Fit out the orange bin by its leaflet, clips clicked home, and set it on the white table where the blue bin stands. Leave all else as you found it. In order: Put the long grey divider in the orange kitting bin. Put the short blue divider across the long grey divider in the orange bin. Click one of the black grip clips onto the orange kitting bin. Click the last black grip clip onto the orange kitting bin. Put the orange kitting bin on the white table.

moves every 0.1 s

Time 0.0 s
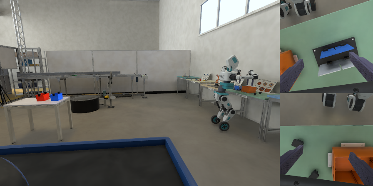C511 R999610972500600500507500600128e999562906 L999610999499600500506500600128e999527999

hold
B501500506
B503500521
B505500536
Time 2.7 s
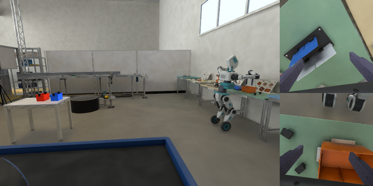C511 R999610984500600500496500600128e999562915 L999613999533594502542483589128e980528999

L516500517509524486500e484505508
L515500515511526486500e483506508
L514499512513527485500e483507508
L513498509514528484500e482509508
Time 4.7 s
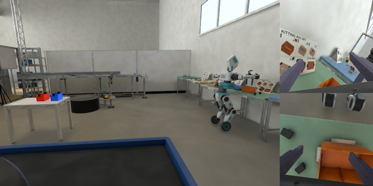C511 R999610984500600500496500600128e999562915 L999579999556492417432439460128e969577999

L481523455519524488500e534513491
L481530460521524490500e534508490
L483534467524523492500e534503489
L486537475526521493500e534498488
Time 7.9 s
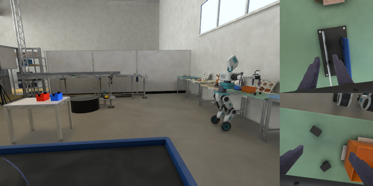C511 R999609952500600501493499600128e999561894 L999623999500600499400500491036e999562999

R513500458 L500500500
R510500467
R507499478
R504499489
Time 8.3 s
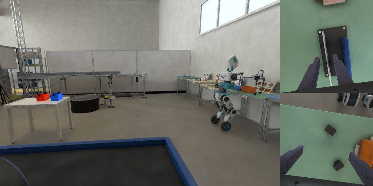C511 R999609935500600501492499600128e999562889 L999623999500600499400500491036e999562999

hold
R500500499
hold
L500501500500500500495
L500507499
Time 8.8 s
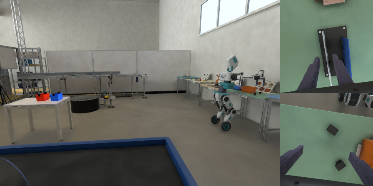C511 R999609934500600501493499600128e999562889 L999624999500600499400500491036e999563999

L500514498500500500492e500502500
R500500501 L500520497
L501522498
L500520499
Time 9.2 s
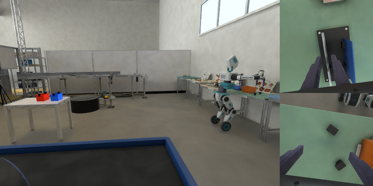C511 R999609934500600501493499600128e999562889 L999633999500600499400500491028e999565999

L500515500
L500508500
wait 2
L500499500500500500472
hold
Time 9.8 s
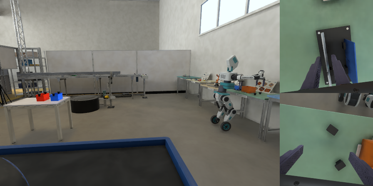C511 R999609934500600501493499600128e999562889 L999635999500600499400500491028e999567999

hold
hold
hold
hold
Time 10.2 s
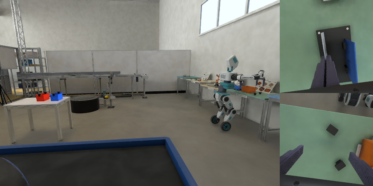C511 R999609934500600501493499600128e999562889 L999635999500600499400500491002e999567999

hold
hold
L500489499
L500476499
L500464500
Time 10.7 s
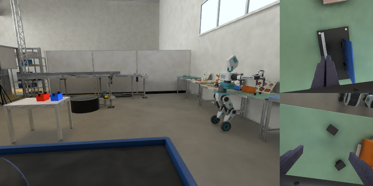C511 R999609934500600501493499600128e999562889 L999628999500600499400500491002e999565999

L500457501
L500452500
L499451495
L498458482
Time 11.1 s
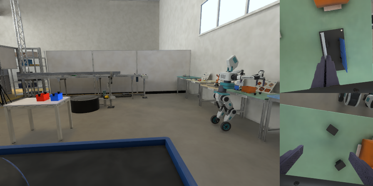C511 R999609934500600501493499600128e999562889 L999608999500600499400500491002e999556999

L497469468
L497484457
L497495451
L496500450
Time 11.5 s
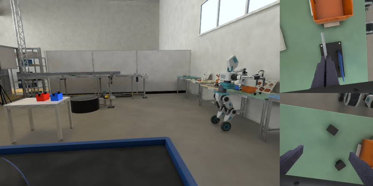C511 R999609934500600501493499600128e999562889 L999601999500600500400500491002e999552999

L495501449e513495474
L495502448e513494471
L496502448
L496502449
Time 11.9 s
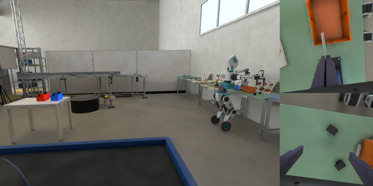C511 R999609934500600501493499600128e999562889 L999602999500600500400500491002e999550999

L496501449
L496500450
L495500450
L495501451
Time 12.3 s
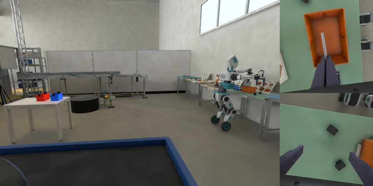C511 R999609934500600501493499600128e999562889 L999603999500600500400500491002e999549999

L496501455
L497500464
L498499475
L500499488
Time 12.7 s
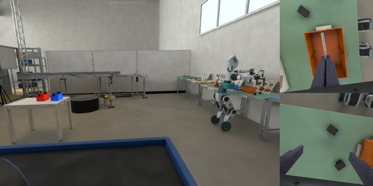C511 R999609934500600501493499600128e999562889 L999603999500600500400500491002e999549999

L500500496
hold
L500500500
L500501501
L500505500
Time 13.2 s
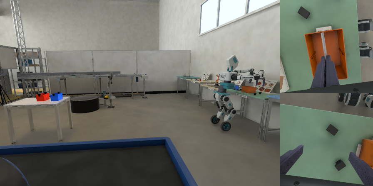C511 R999609934500600501493499600128e999562889 L999603999500600499400500491002e999549999

L500510500
L500513499
L500514500
L500515500
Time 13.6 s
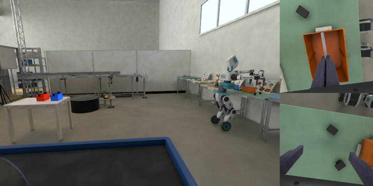C511 R999609934500600501493499600128e999562889 L999608999500600499400500491002e999551999

L500517500
L500521500
L500526500
L500530501
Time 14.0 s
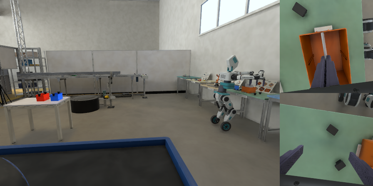C511 R999609934500600501493499600128e999562889 L999618999500600499400500491002e999556999

L500532501
L500532500
L500531500
L499525500
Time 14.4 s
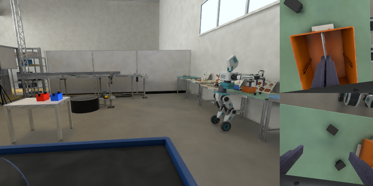C511 R999609934500600501493499600128e999562889 L999632999500600499400500491002e999563999

L500517500
L500508499
hold
hold
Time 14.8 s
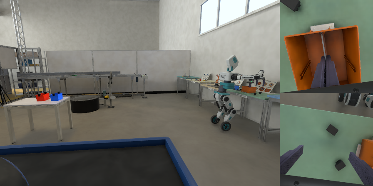C511 R999609934500600501493499600128e999562889 L999636999500600499400500491002e999565999

L500501500500500500522
L500500500
hold
L500498500
L500488500
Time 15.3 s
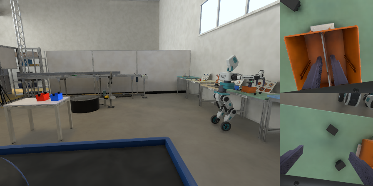C511 R999609934500600501493499600128e999562889 L999636999500600499400500491024e999565999

R500500500500501500494 L500476500
R497504500500507500500 L499465501
R495508501500515500483 L498460506
R492512502500524500500 L497469523500500500505
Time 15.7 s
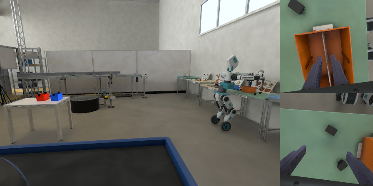C511 R999610935500600501504499600111e999563888 L999622999501600499400500491024e999558999

R490514502500530500489e494502495 L496484540500500500504
R490516503500532500500e492501494 L494495548
R490517503500533500488 L493499549500500501506
R489517503500534500500 L493500549
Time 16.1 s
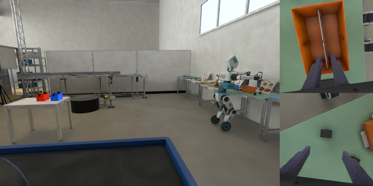C511 R999617936501600500550500587088e999564886 L999618999501600499400501491029e999557999

R489517503500534500491 L494499549500500501503
R490517502500534500500 L493501550
R491517502501534500497 L493501550e481499541
R492518502501534500500 L493501550
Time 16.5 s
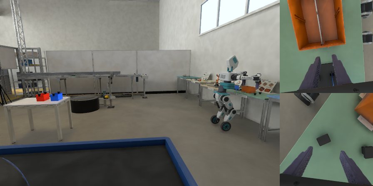C511 R999624936501600499583500556076e999567884 L999618999501600498400501491032e999557999

R493519501500534500500 L494500550501500501504
R495519501500534501500 L494502550
R495519502500533500500 L494503549
R495519502500533500500 L494507547
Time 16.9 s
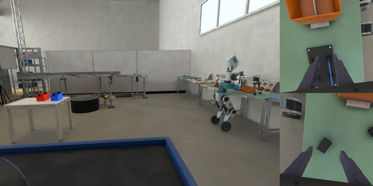C511 R999633937500600499600500501076e999569883 L999618999500600499400500491036e999559999

R496517501500531500500 L494511542
R497514501500524500500 L496512532
R497510500500517500500 L497510522
R498505500501509500500 L499506512
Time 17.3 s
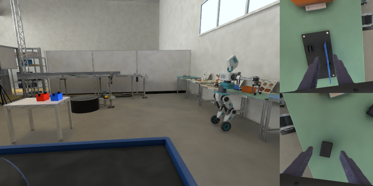C511 R999640937500600499593500464076e999572883 L999623999500600499400500492036e999562999

R500501500
hold
hold
R500508501500500500489 L500506498500500500495
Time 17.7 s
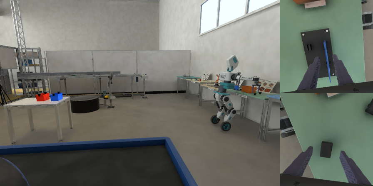C511 R999640937500600500592500461076e999572882 L999624999500600499400500491036e999562999

R499516501500500500480 L500513496500500500492
R499518501 L501520496
R500515501 L501523498
R500509500500501499500 L500520499
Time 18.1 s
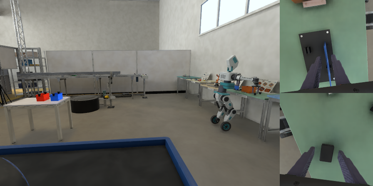C511 R999647938500600500592500461056e999574883 L999631999500600499400499491028e999565999

L500515500
R500500500500500500500 L500507500
hold
L500500500
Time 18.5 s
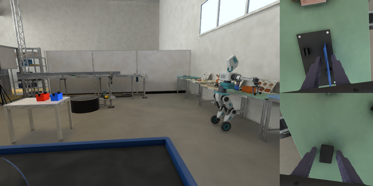C511 R999648938500600500592500461056e999574883 L999635999500600499400500492028e999567999

R499500500500500500464 L500500500500500499472
hold
R500500500
hold
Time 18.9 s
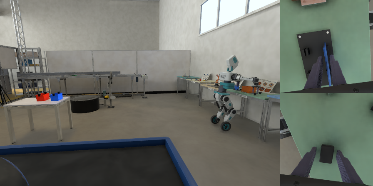C511 R999648938500600500592500461050e999574883 L999635999500600499400500492009e999567999

hold
hold
hold
hold
R500493500500492500500e500499500 L500487501e500491500
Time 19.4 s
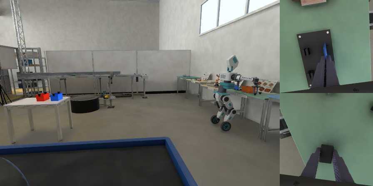C511 R999647938500600500593500462033e999574883 L999635999500600499400500492002e999567999

R500486500500483500500e501492500 L500474501500501500500
R500480500500476500500 L500462500500504500500
R501475500500471500500 L500454500500508500500
R500473499500468500500 L500450499500512501500
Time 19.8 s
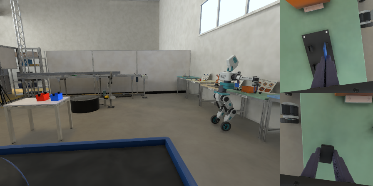C511 R999638938501600500600499501033e999571882 L999617999501600499400501500002e999560999

R500472500500466500500 L500451495500515501500
R500472500499466500500 L501461487501517500500
R500472500499466500500 L501474479501518500500
R500473500500466501500 L501487471500519500500
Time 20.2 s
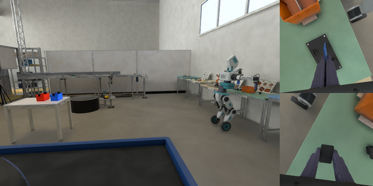C511 R999625938501600500586499551033e999567883 L999602999500600499404500526002e999554999

R501473500500466501500 L502496466500519500500
R502474499500466500500 L502501464500519500500e517496480
R504476499500466500500 L502501463500519500500e516495479
R509482497500466500500 L502500463499519500500
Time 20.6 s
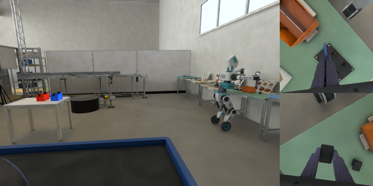C511 R999614938501600501549499587033e999564884 L999602999500600500416500554002e999552999

R514489495500467500500 L502501463499519500500
R519495493500468500500e508496506 L502502464500519500500
R521498492499469500500e508496506 L502501464500519499500
R518500493499475499500 L502500464499518499500
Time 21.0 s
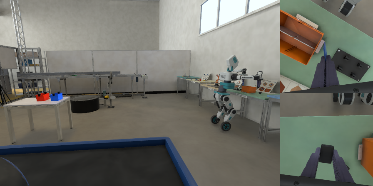C511 R999612935500600500504500600033e999563886 L999602999500600500435500576002e999551999

R513500495500482499500 L502500464499518500500
R507500497500491499500 L502500464500519500500
L501500464500519500500
R500500500 L501500465500519499500
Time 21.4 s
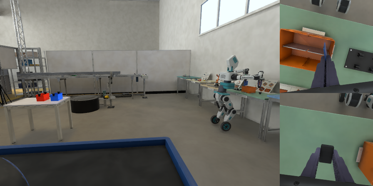C511 R999612934500600500492500600033e999563887 L999602999499600500456500590002e999551999

R500499500500500500500 L502500465500519499500
L502500465500518500500
R500500500 L502500467499517500500
L501501474499514499500
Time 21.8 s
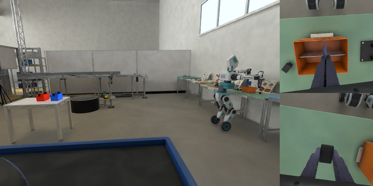C511 R999612934500600500492500600033e999563887 L999602999499600500485500599002e999550999

L500501482500509499500
L500500490500504500500
hold
hold
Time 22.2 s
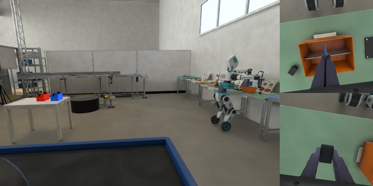C511 R999612934500600500492500600033e999563887 L999602999499600500491500600002e999550999

hold
L499506501500501500500
L498511501
L499514501
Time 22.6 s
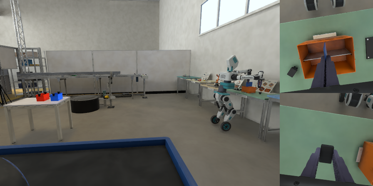C511 R999612934500600500492500600033e999563887 L999606999499600500492500600002e999552999

L500514500
L500515500
L500517500
L499520501
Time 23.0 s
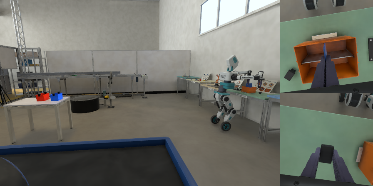C511 R999612934500600500492500600033e999563887 L999613999499600500492500600002e999555999

L499525500
L500530500
L501533500
L500534501
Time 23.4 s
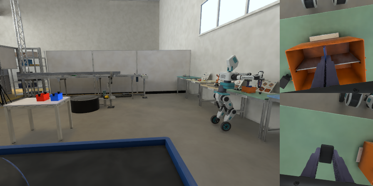C511 R999612934500600500492500600033e999563887 L999627999499600500492500600002e999562999

L500532501
L500525501
L500517500
L500508500
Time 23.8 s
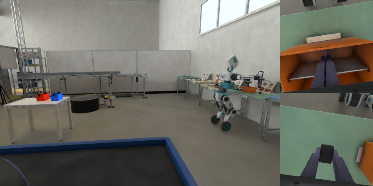C511 R999612934500600500492500600033e999563887 L999636999499600500492500600002e999567999

hold
L500502500
hold
L500502500500500500522
hold
L500501500
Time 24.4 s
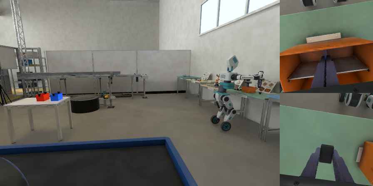C511 R999612934501600500492500600033e999563887 L999636999499600500492500600003e999567999

L500500500
L500497500
L500487500
R500500502 L500476500
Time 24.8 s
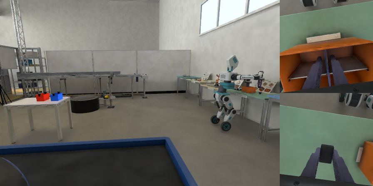C511 R999612934500600500492500600033e999563887 L999634999499600500492500600024e999566999

R500500511 L500463500
R501500524500500499500 L499457504500499500500
R502499536500500498500 L497463518500496500500
R502499545500500497500 L494475534500493500500
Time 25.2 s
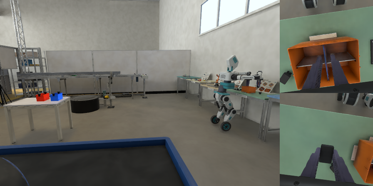C511 R999612941501600500492500600033e999563891 L999619999500600500490500600024e999558999

R501500550501500497500 L491487545500491500500
R501500551501500497500 L489495550500489501500
R501499550501499497500 L489498551500489501500
R502499550501499497500e522494532 L490499551500489501500
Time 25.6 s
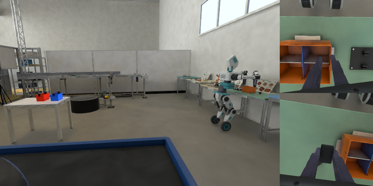C511 R999612965506600501492500600033e999562903 L999614999500600499474501597024e999557999

R502499551501500497500e521493534 L491499551501489501500e478499542
R501499551501500497500 L492499551501489501500e476497539
R501499550501500497500 L491499551500489501500
R502499550501500497500 L490499551500490501500
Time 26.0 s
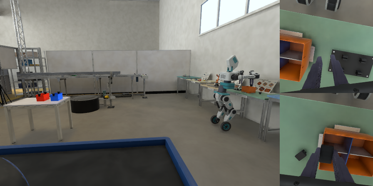C511 R999612988510599501492500600033e999560919 L999613999500600499458501591024e999557999

R502500551501500497500 L491499551501490500500
R502500551500500497500 L491498551501489500500
R502500551500500497500 L491498549501489501500
R502500551501500497500 L491499546500490501500
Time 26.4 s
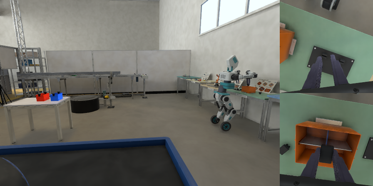C511 R999612999514599501492500600033e999558939 L999612999500600499444500583024e999559999

R501501548501500497500 L493500537500492500500
R500502544501500497500 L495499526501495500500
R501503535 L497499513
R502503524 L500500504501499500500
